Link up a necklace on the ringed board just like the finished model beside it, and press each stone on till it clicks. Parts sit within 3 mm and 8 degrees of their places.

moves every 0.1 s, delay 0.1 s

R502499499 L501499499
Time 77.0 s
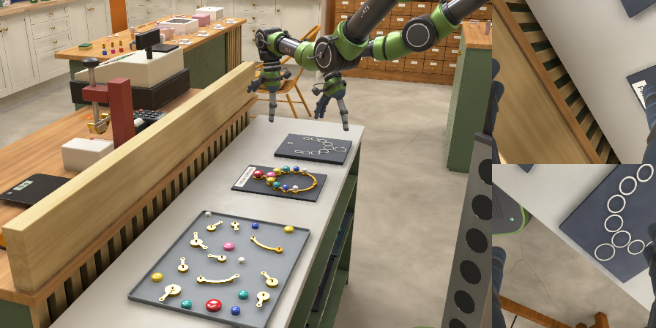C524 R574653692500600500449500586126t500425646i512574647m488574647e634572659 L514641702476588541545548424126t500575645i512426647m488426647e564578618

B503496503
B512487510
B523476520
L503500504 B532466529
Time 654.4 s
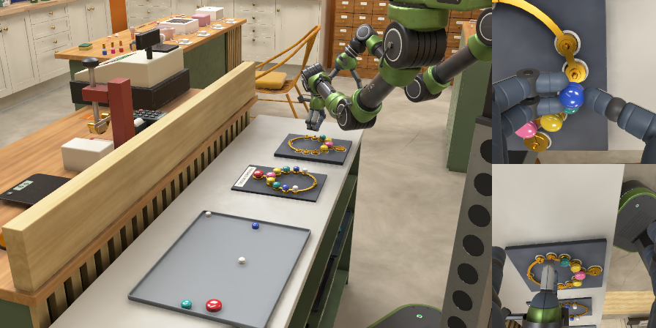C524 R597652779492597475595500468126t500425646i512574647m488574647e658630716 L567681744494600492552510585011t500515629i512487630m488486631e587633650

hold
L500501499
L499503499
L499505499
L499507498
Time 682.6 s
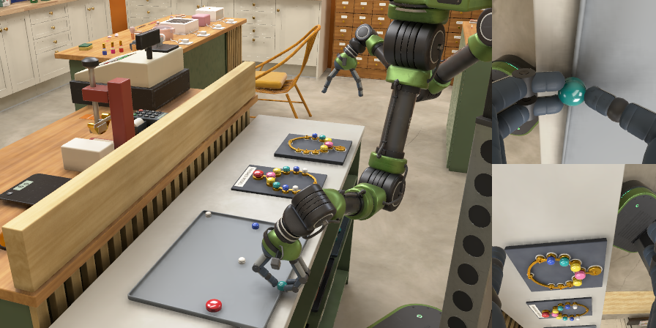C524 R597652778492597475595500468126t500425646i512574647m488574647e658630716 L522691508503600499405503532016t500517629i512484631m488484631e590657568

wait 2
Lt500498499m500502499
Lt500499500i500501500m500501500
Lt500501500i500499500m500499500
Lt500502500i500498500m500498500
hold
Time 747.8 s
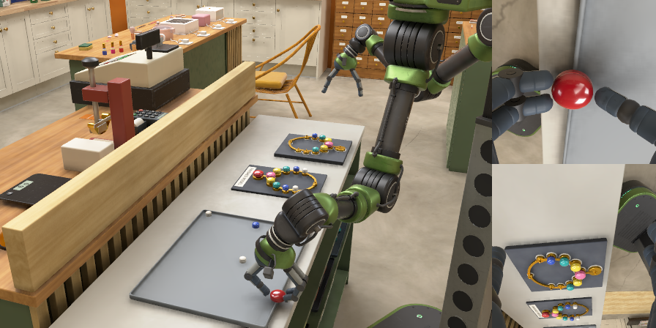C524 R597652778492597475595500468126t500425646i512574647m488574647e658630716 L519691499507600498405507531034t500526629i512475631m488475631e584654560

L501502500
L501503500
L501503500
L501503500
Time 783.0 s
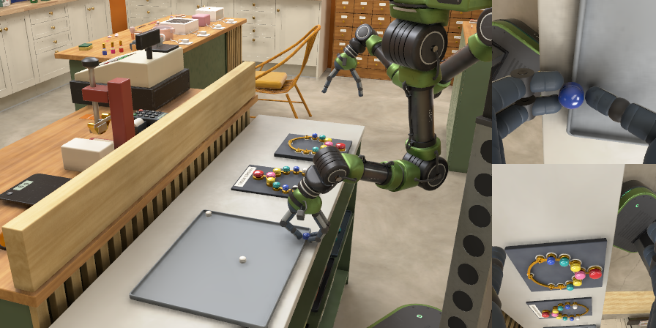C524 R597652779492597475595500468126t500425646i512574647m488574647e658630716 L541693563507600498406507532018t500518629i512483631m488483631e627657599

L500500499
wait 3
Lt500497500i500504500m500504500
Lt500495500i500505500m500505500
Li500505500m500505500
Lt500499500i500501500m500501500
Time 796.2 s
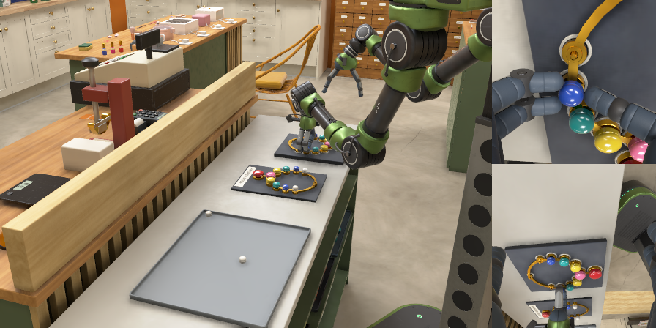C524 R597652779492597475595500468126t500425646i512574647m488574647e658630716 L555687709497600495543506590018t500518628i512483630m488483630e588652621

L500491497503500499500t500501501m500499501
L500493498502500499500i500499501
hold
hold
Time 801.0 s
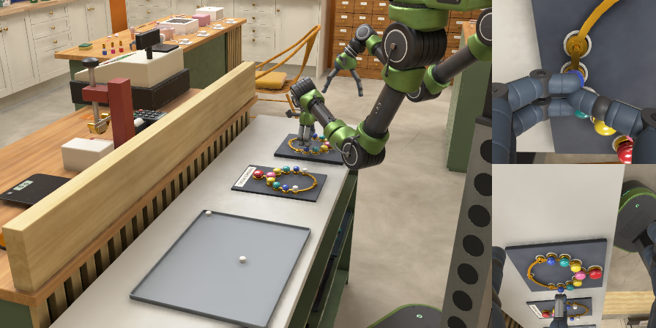C524 R597652779492597475595500468126t500425646i512574647m488574647e658630716 L555682708498600498543503590000t500505627i512495630m488495629e588652621

L500491500t500514502m500487501
Lt500509501
hold
hold
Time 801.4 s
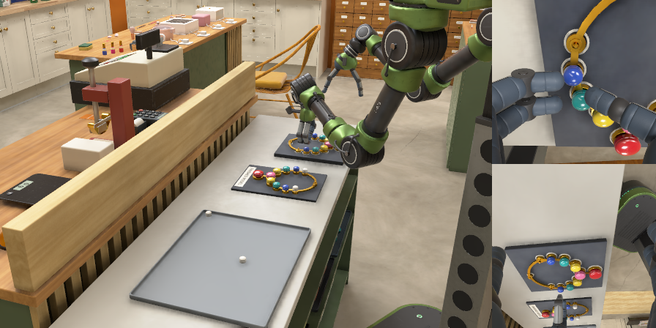C524 R597652779492597475595500468126t500425646i512574647m488574647e658630716 L555680709498600497543503590020t500519629i512482631m488482630e587652622

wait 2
L499499497
L498498494501499500500
L495498485501496500500
L492497475500493500500
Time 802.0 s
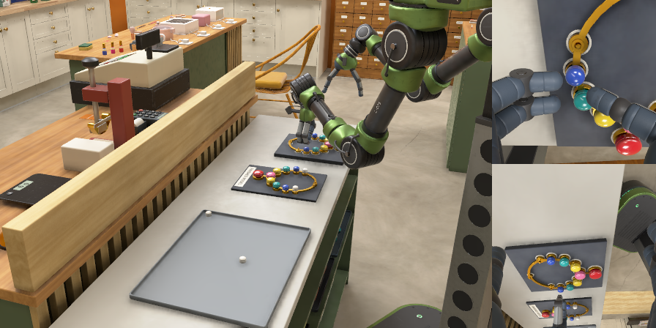C524 R597652779492597475595500468126t500425646i512574647m488574647e658630716 L555680707498600498542502591020t500519629i512482631m488482630e588652620

L487495461500490500500
L484493451500488500500
L482495443500485499500
L480496440500484499500
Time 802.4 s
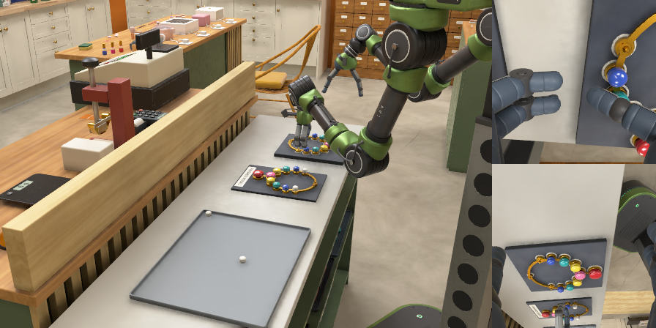C524 R597652779492597475595500468126t500425646i512574647m488574647e658630716 L549678689499600498526502596020t500519629i512482631m488482630e590656610

L479498439499483500500
L480498438499483500500
L480500437499482500500
L481500436500482500500
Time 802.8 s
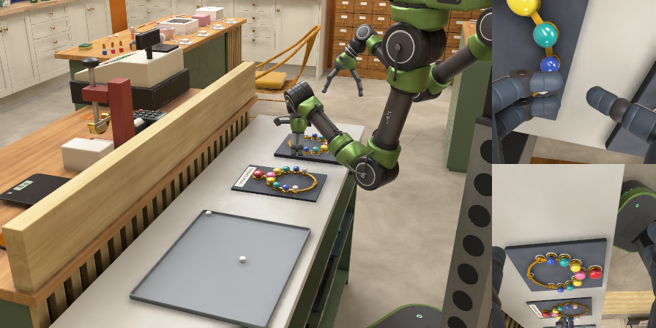C524 R597652779492597475595500468126t500425646i512574647m488574647e658630716 L543677671500600498509502600020t500519629i512482631m488482630e595659598

L481500436499482500500
L480499437499482501500
L480499437499482501500
L479499437499482500500
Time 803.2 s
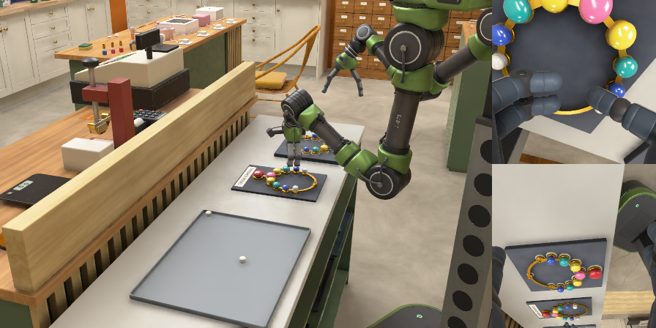C524 R597652778492597475595500468126t500425646i512574647m488574647e658630716 L535677646500600499484501599020t500519629i512482631m488482630e602660589

L479499437499482500500
L478500437499482500500
L478500437499482500500
L479501437499482500500
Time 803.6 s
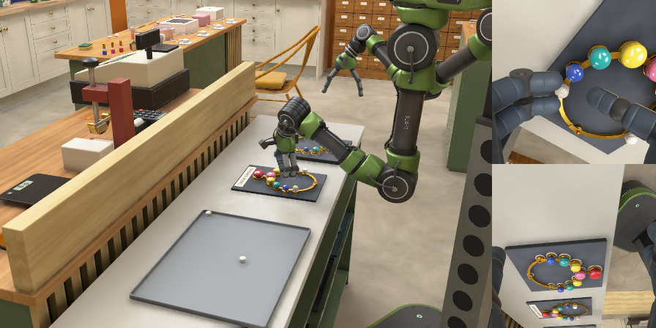C524 R597652779492597475595500468126t500425646i512574647m488574647e658630716 L528677627501600499466502594020t500519629i512482631m488482630e607660587

L479500437499482501500
L480500437499482501500
L480500437499482500500
L479500437499482500500
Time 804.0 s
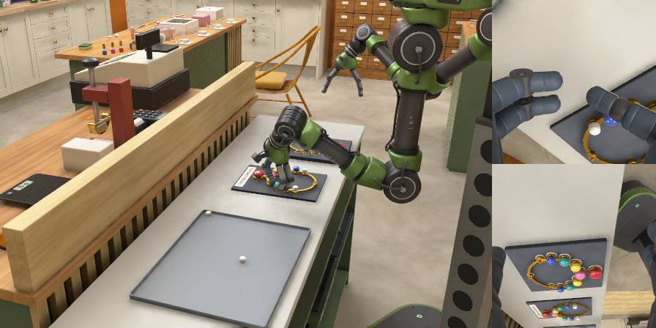C524 R597652778492597475595500468126t500425646i512574647m488574647e658630716 L521677606501600499446501584020t500519629i512482631m488482630e607660587

L478501438499482500500
L478501439499481500500
L478502439499482500500
L477502438499482500500
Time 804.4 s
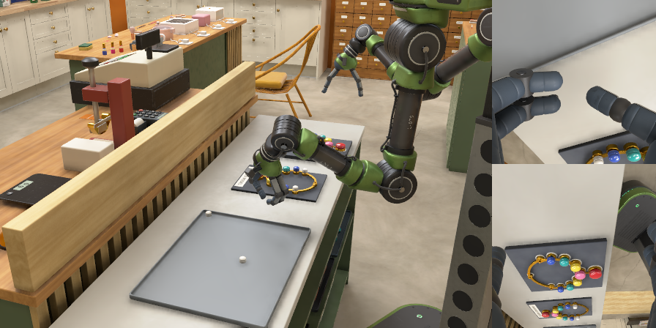C524 R597652778492597475595500468126t500425646i512574647m488574647e658630716 L514678585502600500429502570020t500519629i512482631m488482630e601660586

L478503438499483500500
L478504439499484500500
L479507439499486501500
L480509439499488501500
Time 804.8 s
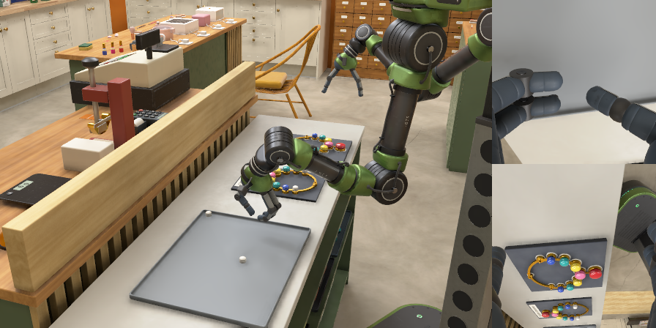C524 R597652778492597475595500468126t500425646i512574647m488574647e658630716 L506680564502600500417502555020t500519629i512482631m488482630e593659582

L481511441499490501500
L482512444499493500500
L484512452499495500500
L488510462499496500500
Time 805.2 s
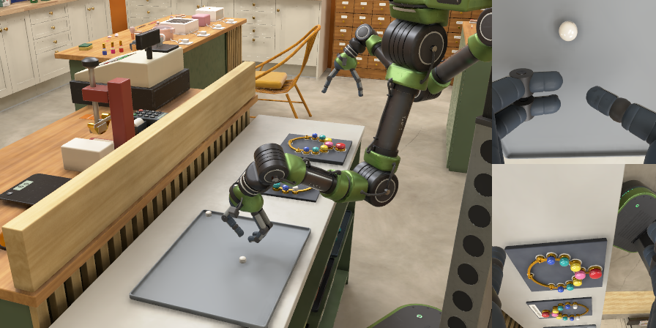C524 R597652778492597475595500468126t500425646i512574647m488574647e658630716 L499684542503600500411502546020t500519629i512482631m488482630e585657575

L493507475
L497503486
hold
hold
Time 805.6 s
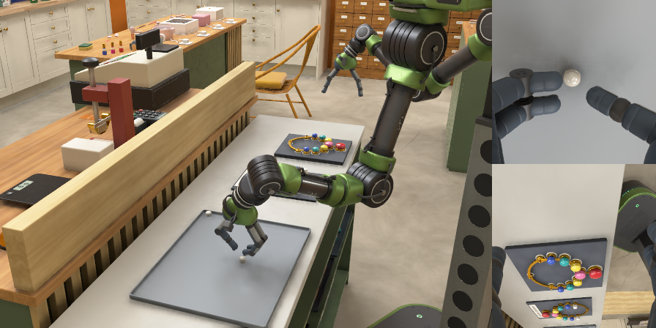C524 R597652778492597475595500468126t500425646i512574647m488574647e658630716 L498686537503600500410502545020t500519629i512482631m488482630e582656572

hold
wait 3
L502500501
hold
hold
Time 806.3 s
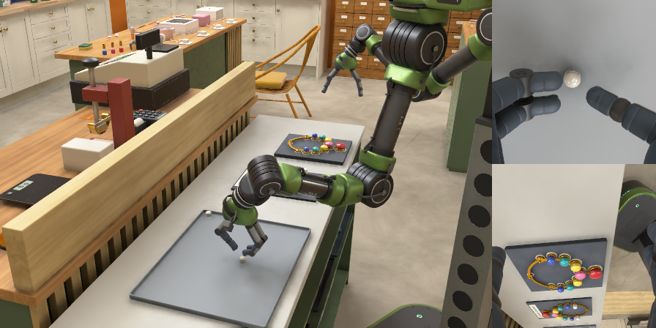C524 R597652778492597475595500468126t500425646i512574647m488574647e658630716 L498686538502600499411502545020t500519629i512482631m488482630e583656573

L501499500
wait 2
L502500500
L503502501
L503505501
L503506501
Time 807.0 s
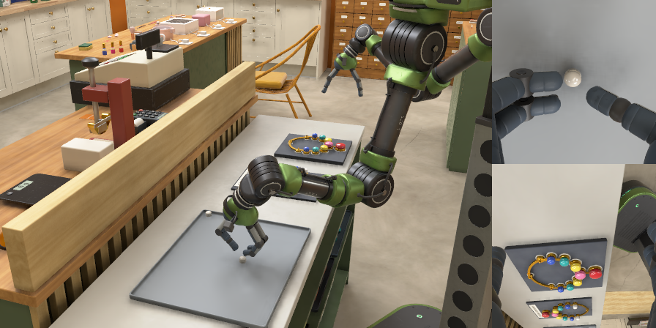C524 R597652778492597475595500468126t500425646i512574647m488574647e658630716 L498687538502600499411502545020t500519629i512482631m488482630e583656573

L502507500
L502506500
L501506500
L501506500
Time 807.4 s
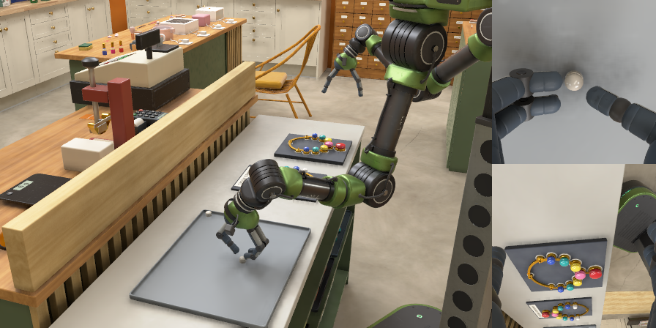C524 R597652778492597475595500468126t500425646i512574647m488574647e658630716 L499689538502600499410502545020t500519629i512482631m488482630e584657574

L501507500
L501507500
L501507500
L501505500
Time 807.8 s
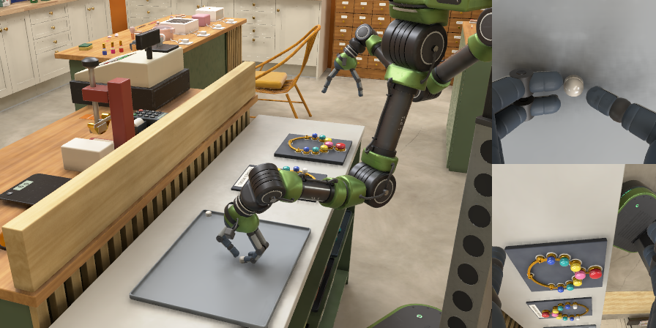C524 R597652778492597475595500468126t500425646i512574647m488574647e658630716 L499692538502600499411503545020t500519629i512482631m488482630e585657574

L501504499
L501503499
L501503500
hold
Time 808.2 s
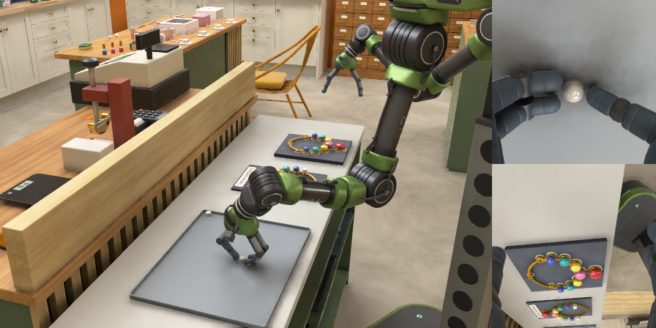C524 R597652778492597475595500468126t500425646i512574647m488574647e658630716 L498694538502600499410502545020t500519629i512482631m488482630e585657574

L502501500
L502501500
L502502499
L501499500
Lt500501501
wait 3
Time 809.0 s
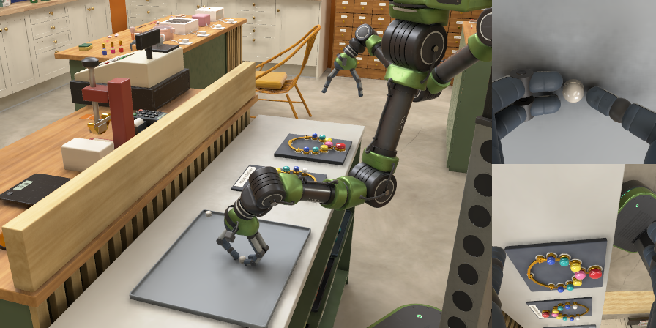C524 R597652778492597475595500468126t500425646i512574647m488574647e658630716 L499694538502600499411502545020t500519629i512482631m488482630e585657574

hold
L501500499
L501500498
Lt500495500i500505500m500505500
hold
Lt500495500i500505500m500505500
Lt500495500i500505500m500505500
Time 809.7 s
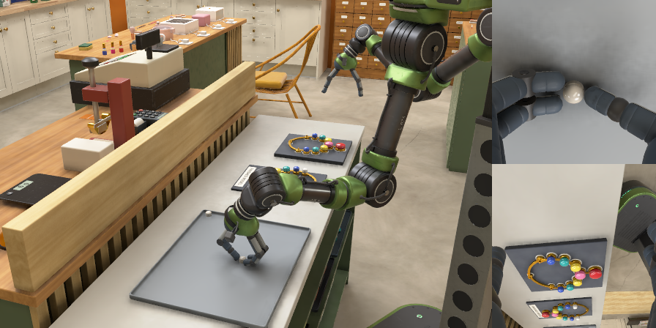C524 R597652778492597475595500468126t500425646i512574647m488574647e658630716 L499694538502600499411502545012t500515629i512486631m488485631e585657574

Lt500498500i500505500m500505500
Lt500501500i500502500m500499500
L501501500t500498499i500501499m500501499
hold
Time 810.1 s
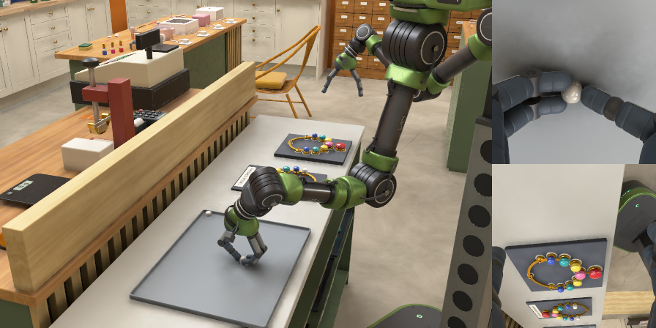C524 R597652778492597475595500468126t500425646i512574647m488574647e658630716 L499693538502600499411502545009t500515630i512489631m488487631e585657574

Lm500502499
L501500499
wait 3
L501501500
hold
hold
Lt500497499i500502499m500503499
L501502500
L501503500
hold
hold
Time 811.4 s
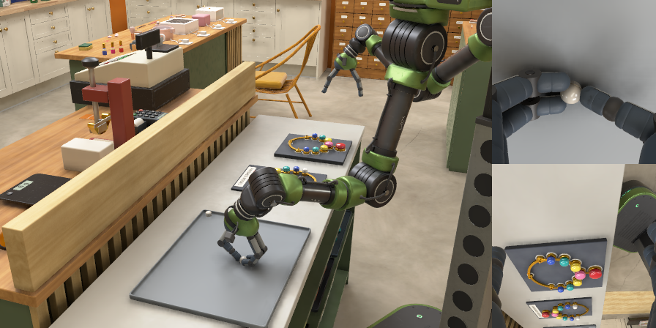C524 R597652778492597475595500468126t500425646i512574647m488574647e658630716 L498694538502600499410502545008t500513629i512488630m488487631e585657574

L501504500
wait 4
L502500499
L502496499
L502495499
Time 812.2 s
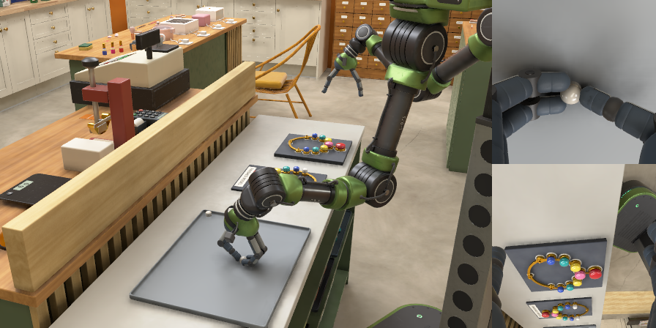C524 R597652778492597475595500468126t500425646i512574647m488574647e658630716 L499694538502600499411502545008t500513629i512488630m488487631e585657574

L503495500
L511496502500498500500
L522497503500497500500
L533497504500495500500
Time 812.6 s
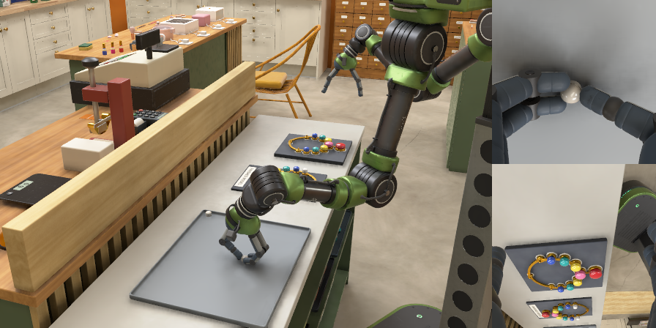C524 R597652778492597475595500468126t500425646i512574647m488574647e658630716 L502693538503600499410503543008t500513629i512488630m488487631e587657575

L539497504500495500500
L542497504500494500500
L543497504500495500500
L544496505500495500500
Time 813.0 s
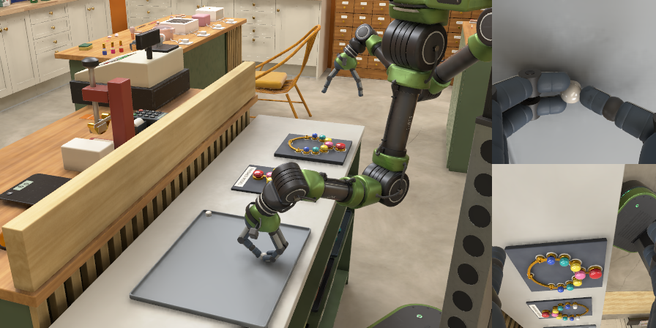C524 R597652778492597475595500468126t500425646i512574647m488574647e658630716 L517692540502600499407502537008t500513629i512488630m488487631e598660581

L543495506500495500500
L541496506m500504498
L537498505500497499500
L528499503
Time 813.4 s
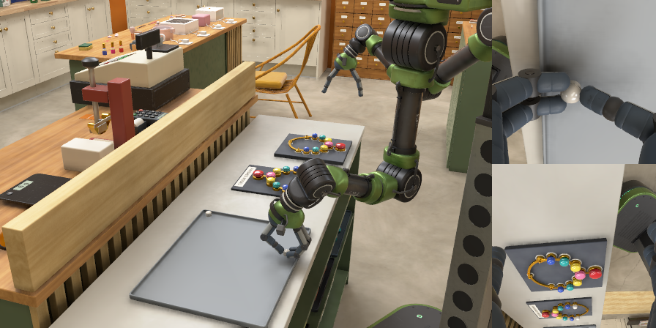C524 R597652778492597475595500468126t500425646i512574647m488574647e658630716 L531690542502600499405502532008t500513629i512488630m488487631e608660589

L518500501
hold
hold
L501500499
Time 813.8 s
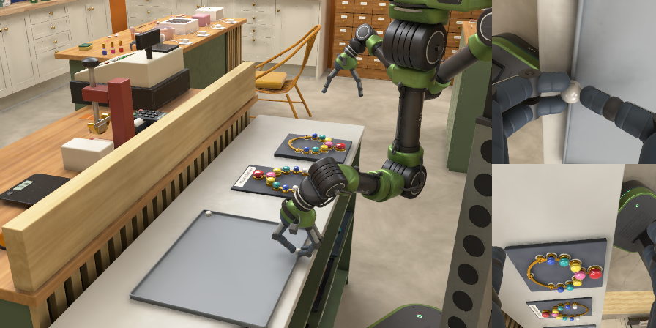C524 R597652778492597475595500468126t500425646i512574647m488574647e658630716 L534690542503600499405503532008t500513629i512488630m488487631e611660591

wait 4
L501500498
hold
hold
hold
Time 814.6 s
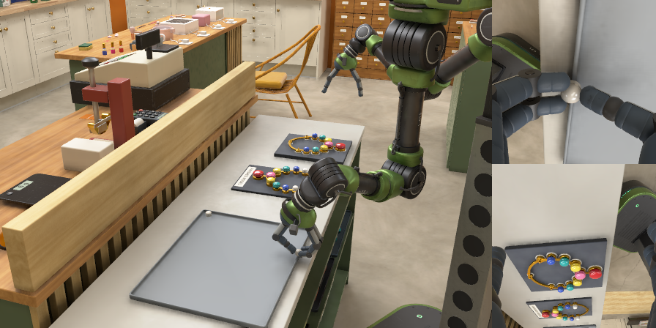C524 R597652778492597475595500468126t500425646i512574647m488574647e658630716 L534691542503600499405503532008t500513629i512488630m488487631e610660591

hold
L500500500
hold
L499502499
L500503499
L500503499
L501502499
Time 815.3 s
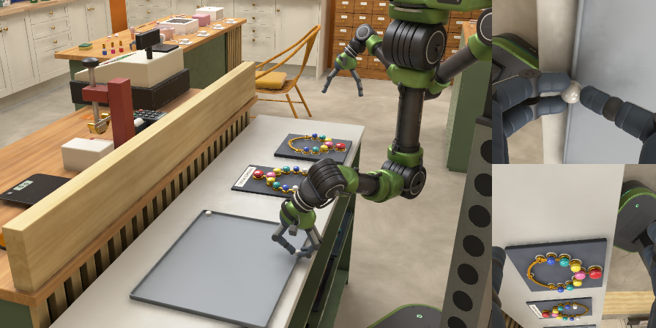C524 R597652778492597475595500468126t500425646i512574647m488574647e658630716 L534691542503600499405503532008t500513629i512488630m488487631e610660591

L501502499
L501499499
hold
hold
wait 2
